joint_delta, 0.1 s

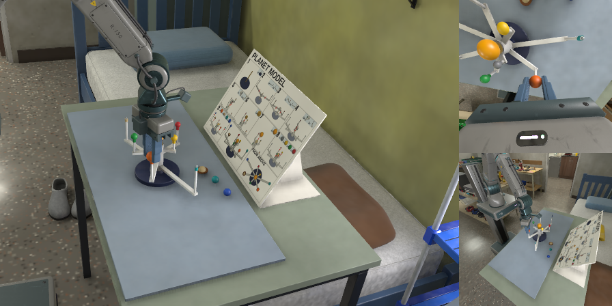R joints 16 34 4 109 -4 37 -32, 532 -104 144, -1 0 -100, 39 -92 0, 25. Torso joints 583. Base. Camera 327 -1138 865, 31 77 -56, 95 -31 9

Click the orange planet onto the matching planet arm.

R500502500500500497500475 B500500500
